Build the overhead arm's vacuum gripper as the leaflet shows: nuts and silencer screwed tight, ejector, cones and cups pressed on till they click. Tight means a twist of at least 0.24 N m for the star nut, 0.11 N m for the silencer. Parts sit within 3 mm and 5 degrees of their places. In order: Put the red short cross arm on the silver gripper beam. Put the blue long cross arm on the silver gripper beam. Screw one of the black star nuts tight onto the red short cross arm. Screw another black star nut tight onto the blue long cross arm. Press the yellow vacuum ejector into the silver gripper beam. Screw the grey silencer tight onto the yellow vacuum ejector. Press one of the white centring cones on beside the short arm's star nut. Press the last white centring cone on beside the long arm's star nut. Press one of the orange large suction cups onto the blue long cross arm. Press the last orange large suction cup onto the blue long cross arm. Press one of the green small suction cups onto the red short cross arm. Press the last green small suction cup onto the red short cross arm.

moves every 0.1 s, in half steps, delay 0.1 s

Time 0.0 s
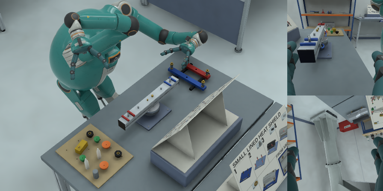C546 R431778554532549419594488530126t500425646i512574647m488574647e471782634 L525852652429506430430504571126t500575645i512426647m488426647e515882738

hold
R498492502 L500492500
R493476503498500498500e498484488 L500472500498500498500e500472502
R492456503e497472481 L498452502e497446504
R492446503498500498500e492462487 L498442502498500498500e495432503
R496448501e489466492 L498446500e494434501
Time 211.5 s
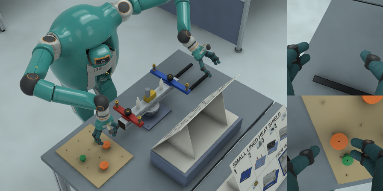C546 R441872535501600499417500445053t500464645i512535647m488535646e370791545 L577863644566567465454499411090t500554646i512447647m488447646e533801736

R498506500
R500500500500500500500
R500500500
hold
R500502500t500503500i500497500m500498500
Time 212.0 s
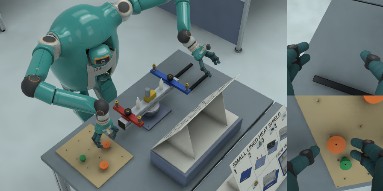C546 R440874534500600500417500445053t500464645i512535647m488535646e370792545 L577863644566567465454499411090t500554646i512447647m488447646e533801736

R497514504t500506499i500495499m500496500
R497526506t500502500i500497500m500498500
R497530504t500508499i500494499m500494500
R500526502500502500500t500499500i500501500m500500501
Ri500501500
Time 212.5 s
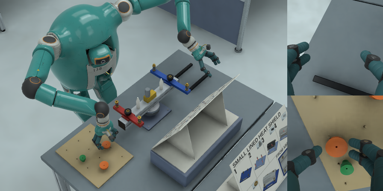C546 R440880535500600500416500445042t500471645i512530646m488530646e371795545 L577863644566567465454499411090t500554646i512447647m488447646e533801736

R500504500m500502500
Rt500498501
Rt500504501i500496501m500494500
Ri500496500m500495500
Rt500505500i500495500m500495500
Rt500505500i500495500m500494500
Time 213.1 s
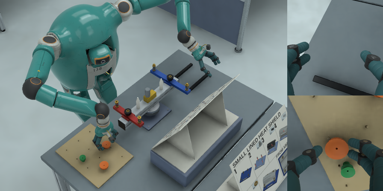C546 R440880535500600500416500445040t500471646i512529647m488528647e371795545 L577863644566567465454499411090t500554646i512447647m488447646e533801736

Rt500506500i500495500
Rt500501500i500495500m500499500
Rt500508497i500495498m500494498
Rt500523491i500483495m500482494
Rt500536482i500474489m500472489
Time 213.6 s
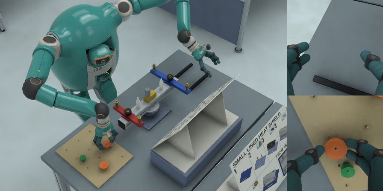C546 R440880535500600500416500445033t500474645i512525646m488524646e371795545 L577863644566567465454499411090t500554646i512447647m488447646e533801736

Rt500538480i500471488m500470487
Ri500470487m500469487
Rt500534482
Rt500531484i500471488
hold
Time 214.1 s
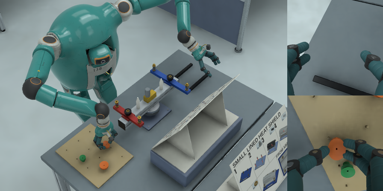C546 R440880535500600500416500445020t500483643i512520645m488519645e371795545 L577863644566567465454499411090t500554646i512447647m488447646e533801736

hold
R500478500
R504456503498500500500
R517438510493500493500
R531430521486500486500
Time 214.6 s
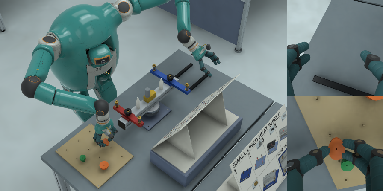C546 R442872536502600497416501445019t500483643i512520645m488518645e369791546 L577863644566567465454499411090t500554646i512447647m488447646e533801736

R542422528481500481500e492454511
R550418533477498478500e498456512
R555420536475498474500e501464510
R557426539478500471500
R555434538480500469500
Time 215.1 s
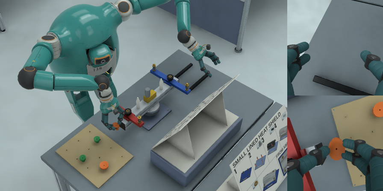C546 R456850545525594476417508444019t500483643i512520645m488517645e369781548 L577864644566567465454500411090t500554646i512447647m488447646e533801736

R559436539482498469500
R571450543491498477500
R584462548500498486500
R590470551508498497500e585488512
R590474549515498506500e596484522
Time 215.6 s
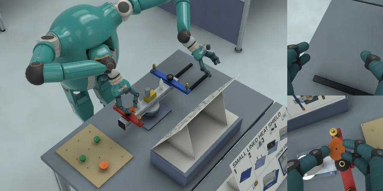C546 R477837557541587472420519442018t500483643i512520645m488517645e383777551 L577863644566567465454500411090t500554646i512447647m488447646e533801736

R583476544520498517500
R573480539521498525500t500528485i500472488m500477489
R568482536522498531500
R564482533519500533500
R558484531516500529500
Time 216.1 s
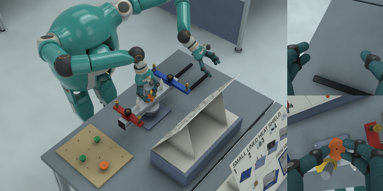C546 R497831568518598491417510445018t500483643i512520645m488516644e413776562 L577863644566567466454500411090t500554646i512447647m488447646e533801735

R553488528514500526500
R542494520511500522500
R530504514506500515500
R517506507503502508500
R506504501
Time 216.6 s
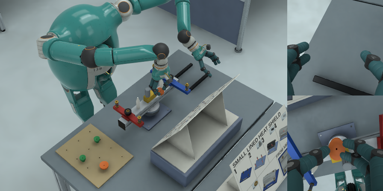C546 R506831574500600500417500445018t500483643i512520645m488516644e433781578 L577863644566567465454499411090t500554646i512447647m488447646e533801736

hold
hold
hold
hold
hold
Ri500472486m500479490 B500504500
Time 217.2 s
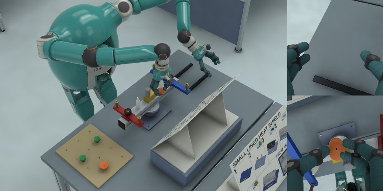C546 R506831574500600500416500445018t500483643i512520645m488516644e433781578 L577863644566567465454499411090t500554646i512447647m488447646e533801736

B501510500
B502516500
B503521500
B503526500
B503530500
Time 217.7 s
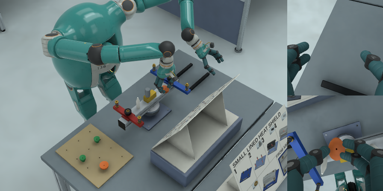C546 R514831579500600500416500445018t500483643i512520645m488515644e440781584 L585863650566567465454500411090t500554646i512447647m488447646e540801741

B504533500
B504534500
B504534500
B504533500
B503531500
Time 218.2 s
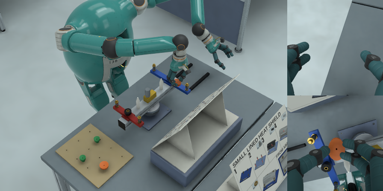C546 R529831591500600500416500445018t500483643i512520645m488515644e456781595 L600863661566567465454499411090t500554646i512447647m488447646e556801752

B503528500
B503524500
B502519500
B501513499
B501506499
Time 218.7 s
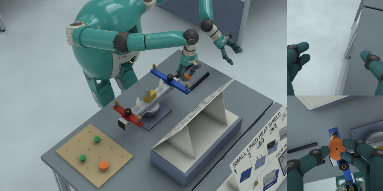C546 R539831598500600500416500445018t500483643i512520645m488515644e465781602 L610864668566567465454499411090t500554646i512447647m488447646e566801759

hold
hold
hold
hold
hold
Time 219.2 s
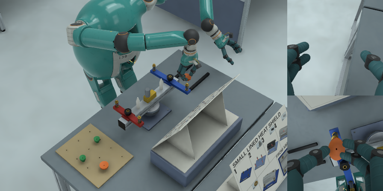C546 R539831598500600500416500445018t500483643i512520645m488515644e465781602 L610863668566567465454499411090t500554646i512447647m488447646e566801759

R502510502498500500500
R502520502496500499500
R502522502496500497500
R501518504496500497500
R500516502
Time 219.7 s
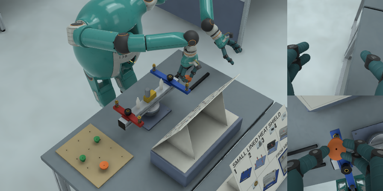C546 R540835599501600497416499445020t500482643i512520645m488517645e465782601 L610863668566567465454499411090t500554646i512447647m488447646e566801759

R498514500
R500514500
R500512500
R500512500
R500510500
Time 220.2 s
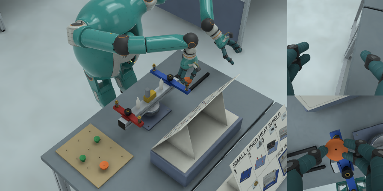C546 R540838599501600497416499446024t500479644i512522645m488519645e464784600 L610863668566567465454499411090t500554646i512447647m488447646e566801759

R500510500
hold
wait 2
R502504500
R502510500
R500516500
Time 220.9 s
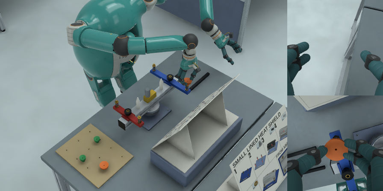C546 R540839599501600497416499446026t500478644i512523645m488521646e464784600 L610863668566567465454499411090t500554646i512447647m488447646e566801759

R500522500t500533483m500472488
R500526502
hold
R502522502t500535480i500472489
hold
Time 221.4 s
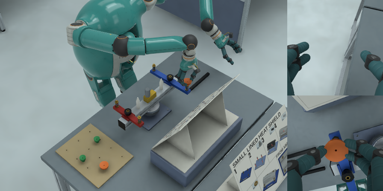C546 R539841598502600496416500446027t500478644i512522645m488522646e464785599 L610863668566567465454500411090t500554646i512447647m488447646e566801759

hold
R502510502
R502500502
R502494502
R502490502
